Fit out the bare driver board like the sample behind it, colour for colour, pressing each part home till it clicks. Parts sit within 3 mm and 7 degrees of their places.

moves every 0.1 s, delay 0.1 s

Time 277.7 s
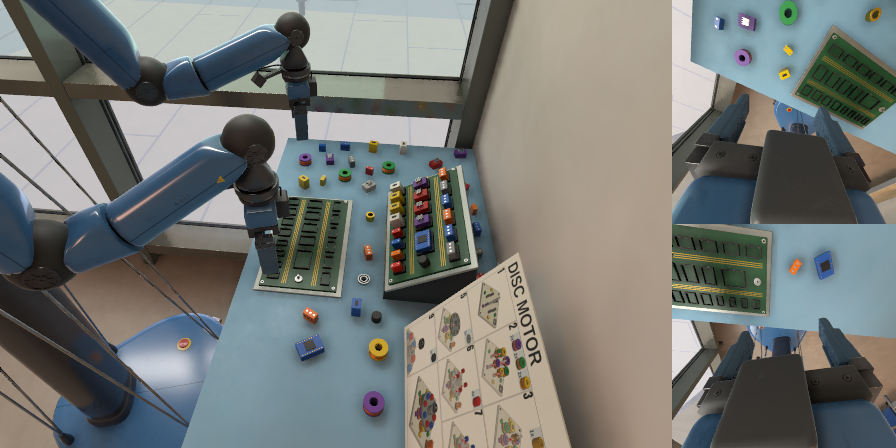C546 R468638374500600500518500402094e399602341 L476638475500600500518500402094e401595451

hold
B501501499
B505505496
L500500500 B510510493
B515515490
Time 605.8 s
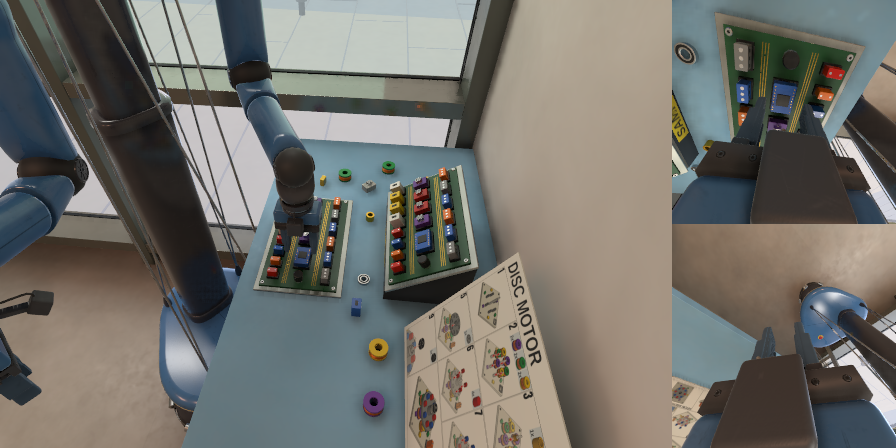C546 R386643312500600500429500570030e378605389 L479675405499600500401499512050e449604478

L500513500
L500509499
L500506499
L500503500
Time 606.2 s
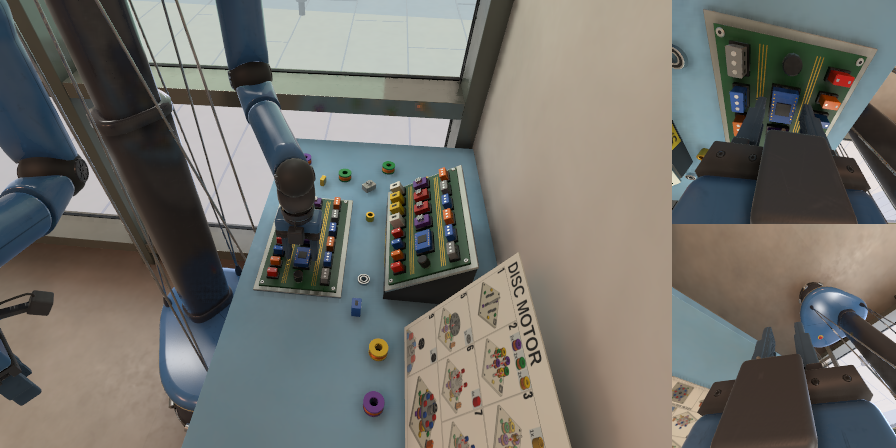C546 R386643312500600500429500570030e378605389 L479680405500600500401500512050e449604477

hold
hold
L501500500500500500460
L501500500500500500460
L501499500500500500460
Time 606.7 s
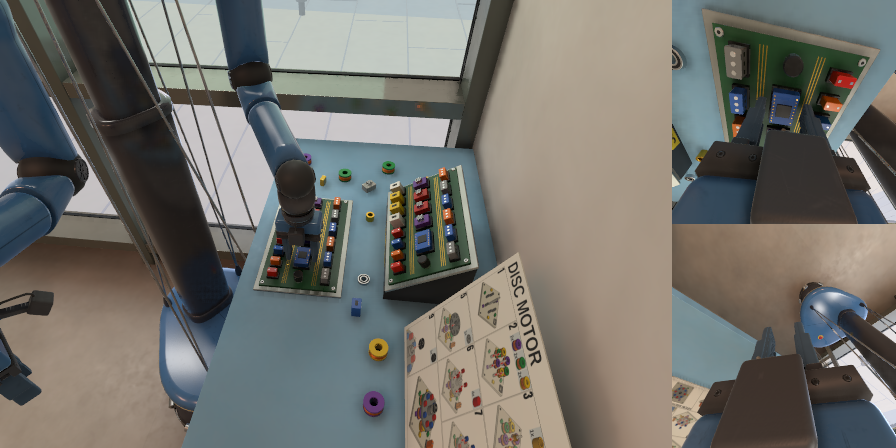C546 R386643312500600500429500570030e378605389 L479681405500600500401500512050e449605477

hold
L500500500500500500465
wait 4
L500501500
L500502500
hold
L500504500
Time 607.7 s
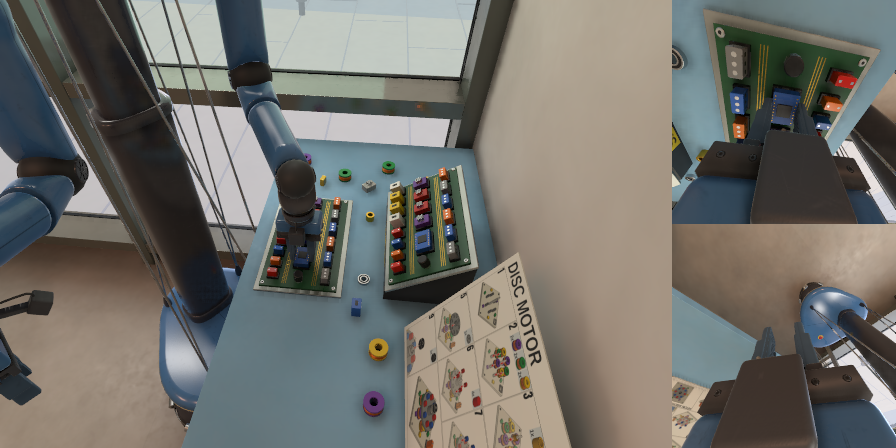C546 R386643312500600500429500570030e378605389 L479681405500600500401500512033e449604477

hold
L500505500
L500506500
L500507500
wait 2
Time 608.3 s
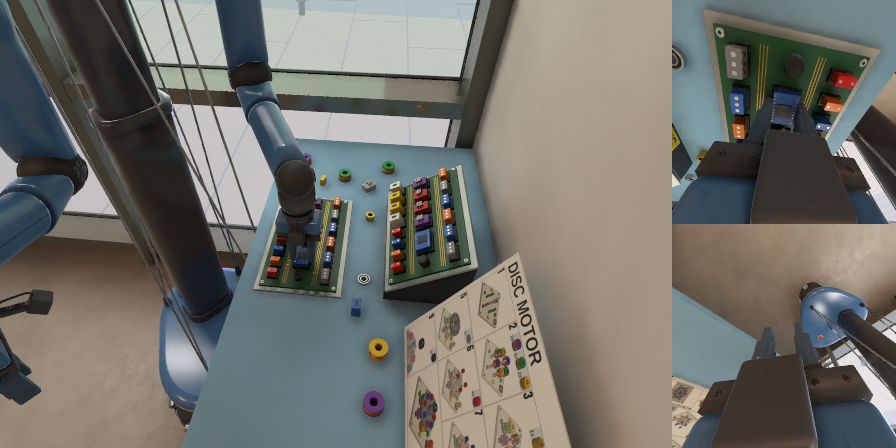C546 R386643313500600500429500570030e378605389 L479681405500600500401500512033e450604476

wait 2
L500506500
L500504500
L500503500
L500502500
L500501499
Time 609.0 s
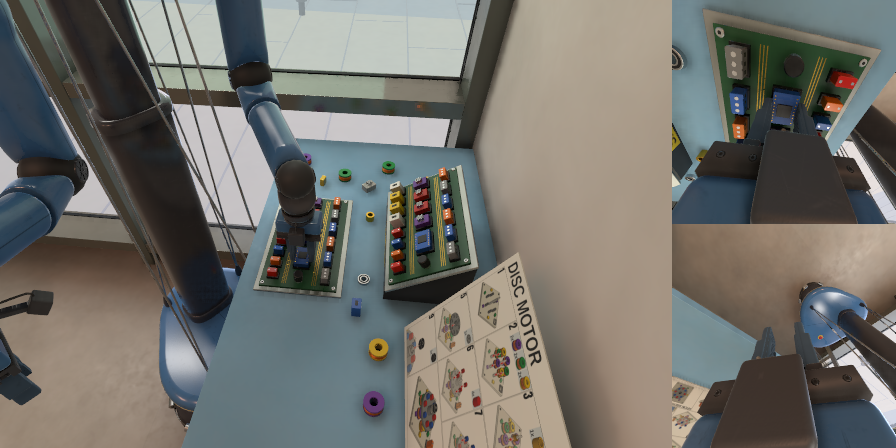C546 R386643312500600500429500570030e378605389 L479681405500600500401500512033e449605477

L500500500
L501499500
hold
hold
L501499500500500499514
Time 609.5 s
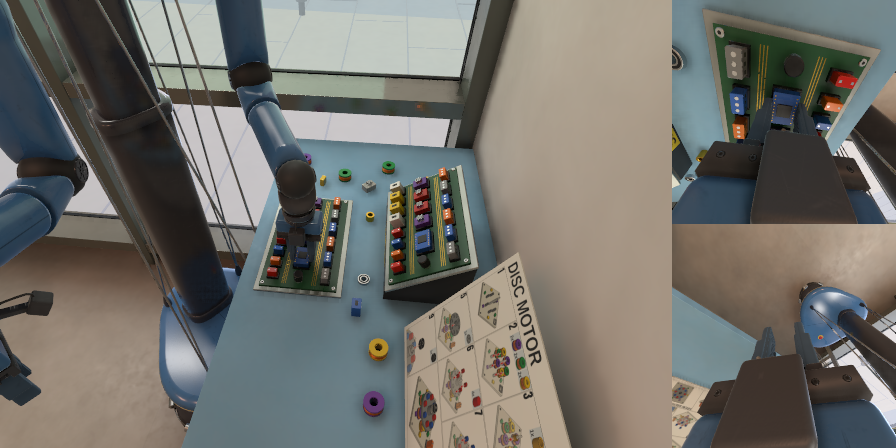C546 R386643312500600500429500570030e378605389 L479681405500600500401499512033e449605477

L500499500500500499507
hold
hold
L500500500
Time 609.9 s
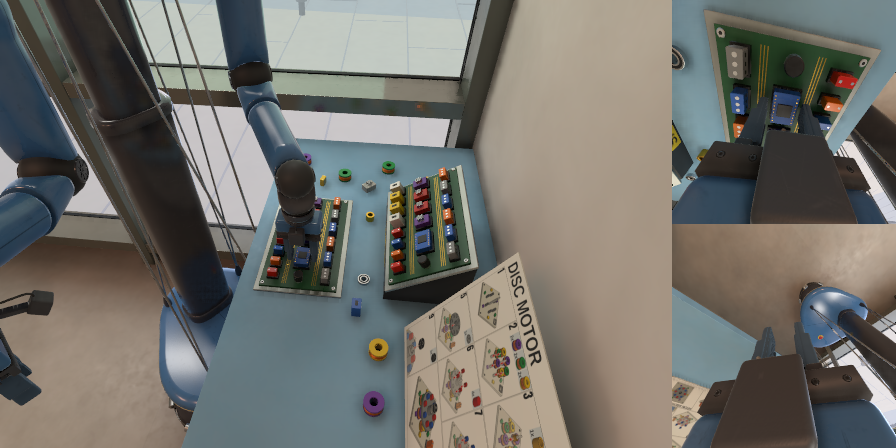C546 R386643312500600500429500570030e378605389 L479681405500600500401500512047e449605477

hold
hold
hold
L500495500500500500510
L500490500
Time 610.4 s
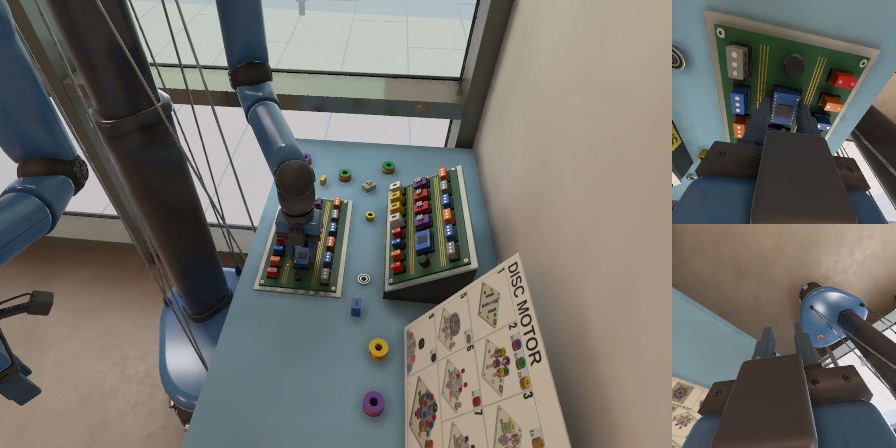C546 R386643312500600500429500570030e378605389 L479681405500600500401500512040e449605477

L500485500
L499480500
L498475500
L496472498
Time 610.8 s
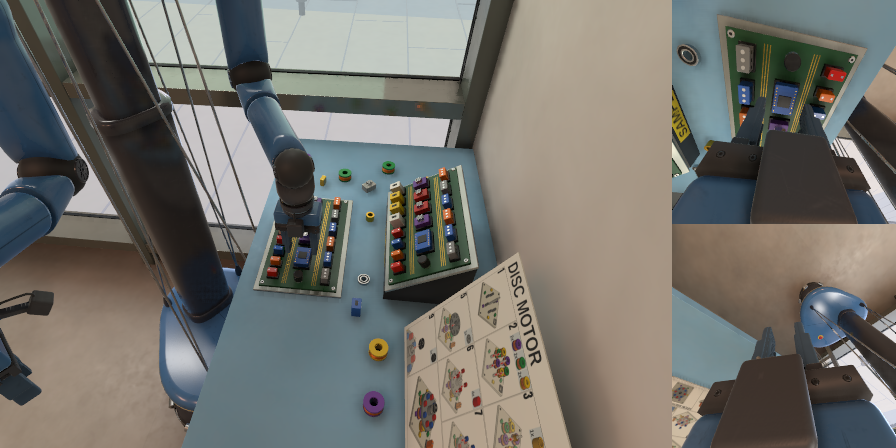C546 R386643312500600500429500570030e378605389 L479673404500600500401500512050e449604478

L490470492
L483469486
L477474481
L474480477
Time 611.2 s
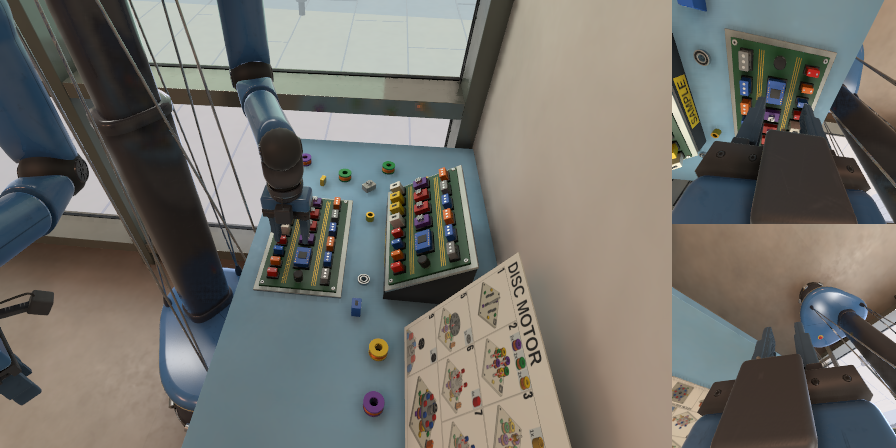C546 R386643312500600500429500570030e378605389 L473660400501600500401501512050e450604477

L471486476
L470490475500500501500
L471492476
L472492477
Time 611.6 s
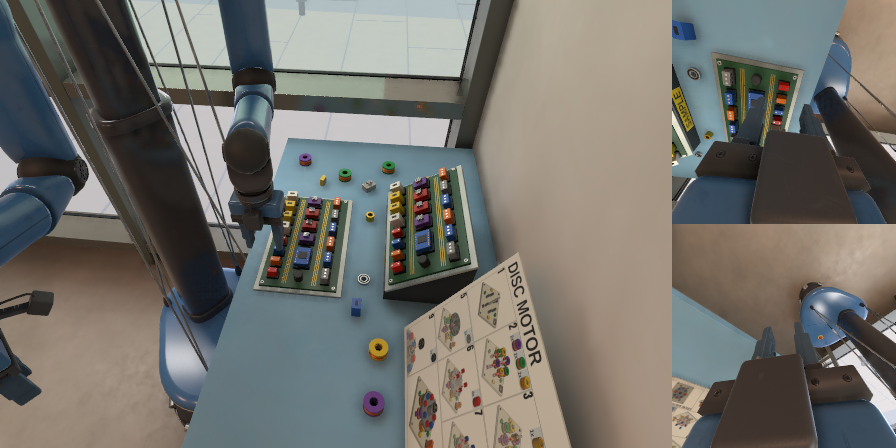C546 R386643312500600500429500570030e378605389 L461654389501600500401501512050e453605469

L473492479
L475492480
L478492482
L481492483
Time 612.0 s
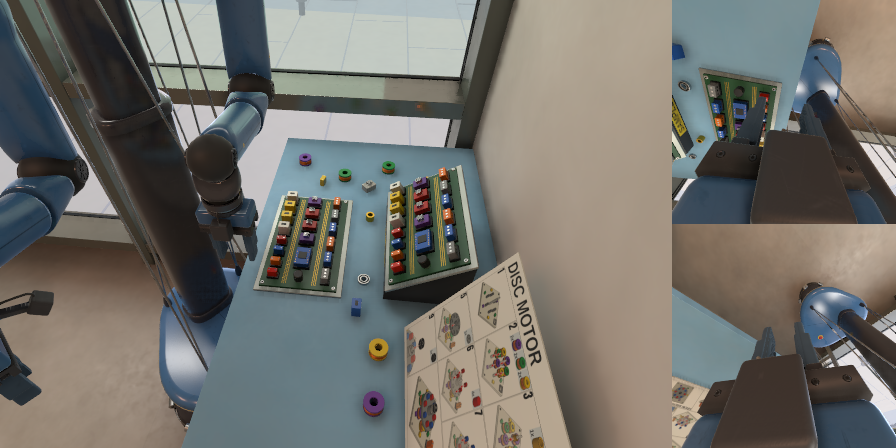C546 R386643312500600500429500570030e378605389 L449650380500600500401500512050e453605460

L484494486
L486495489
L488496490
L490496492
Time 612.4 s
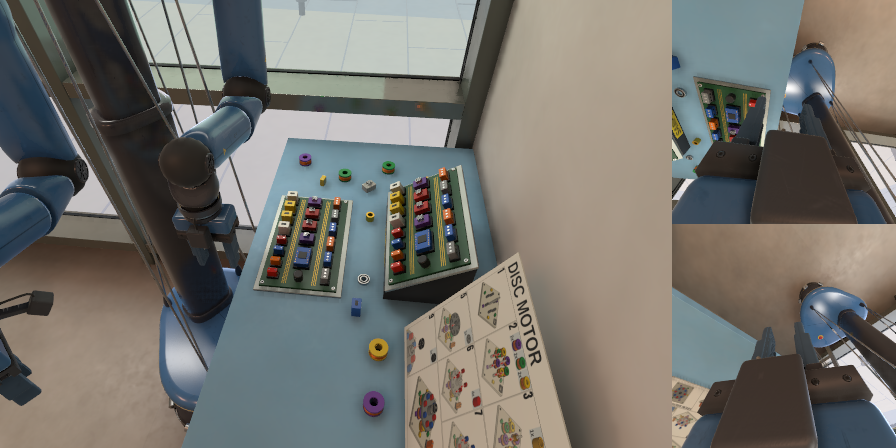C546 R386643312500600500429500570030e378605389 L442648374500600500401500512050e451604453

L493497493
L495498495
hold
hold
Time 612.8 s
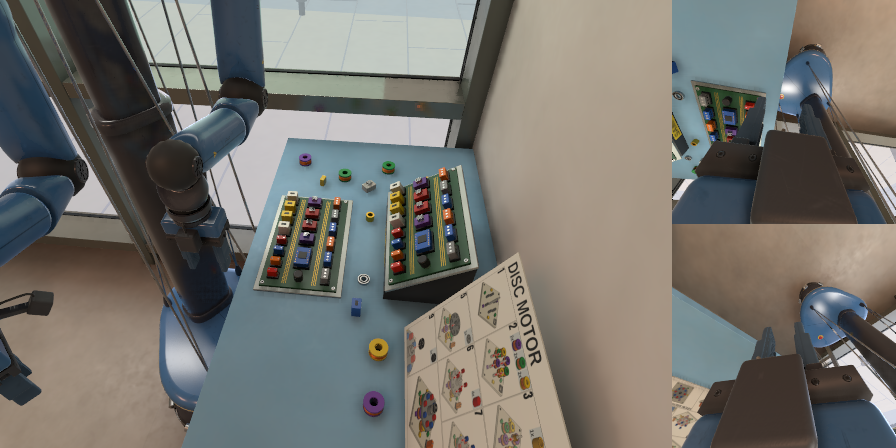C546 R386643312500600500429500570030e378605389 L439647371500600500401500512050e450603449

hold
hold
hold
hold
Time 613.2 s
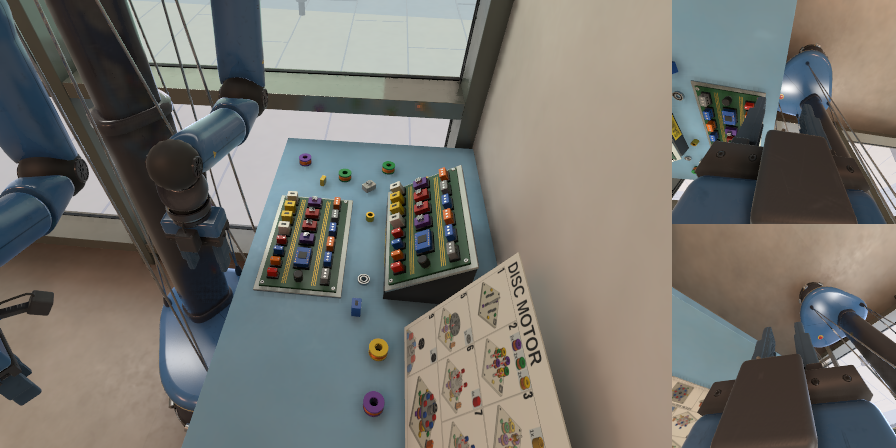C546 R386643312500600500429500570030e378605389 L440647371500600500401500512050e450603449

hold
hold
hold
hold
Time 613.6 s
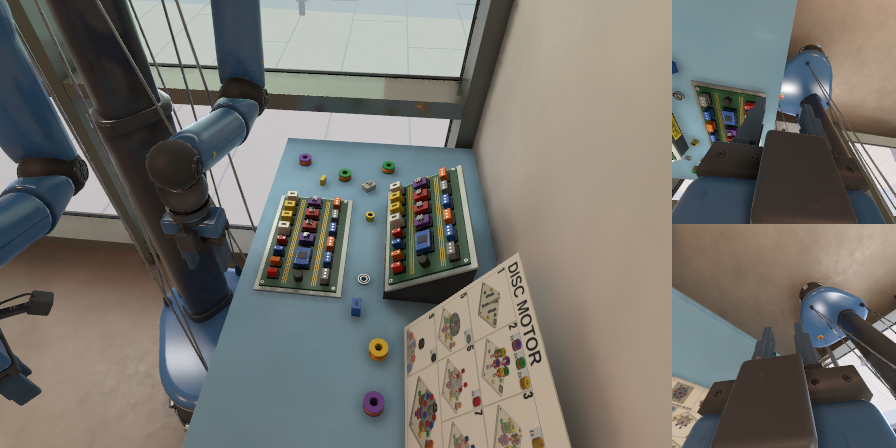C546 R386643312500600500429500570030e378605389 L439647371500600500401500512050e450603449

done
